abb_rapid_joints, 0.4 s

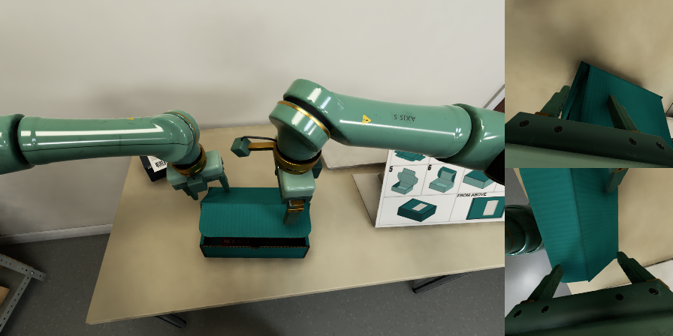R joints 83 26 -82 118 -146 120 134, 395 -64 220, 11 1 -99, 99 9 11, 100. L joints 86 35 -99 106 96 -80 107, 461 104 135, 12 -16 -98, 18 -97 18, 70. Torso joints 357. Base. Head 0 50. Camera 136 0 609, 64 0 -77, 0 -100 0
T_ROB_R: MoveAbsJ [82.6,26.0,-81.5,117.6,-146.5,119.6,133.6], vmax, fine, tool0;
T_ROB_R: g_MoveTo 99.6;
T_ROB_L: MoveAbsJ [85.8,34.9,-99.0,105.8,96.0,-79.7,107.5], vmax, fine, tool0;
T_ROB_L: g_MoveTo 69.9;
Set_torso [357.1];
Set_base [0.0,0.0,0.0];
Set_head [0.1,50.0];

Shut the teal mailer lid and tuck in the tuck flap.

T_ROB_R: MoveAbsJ [80.2,19.6,-82.5,112.7,-149.0,120.6,140.2], vmax, fine, tool0;
T_ROB_L: MoveAbsJ [86.2,33.5,-98.9,103.5,98.4,-81.4,100.3], vmax, fine, tool0;
T_ROB_L: g_MoveTo 69.8;
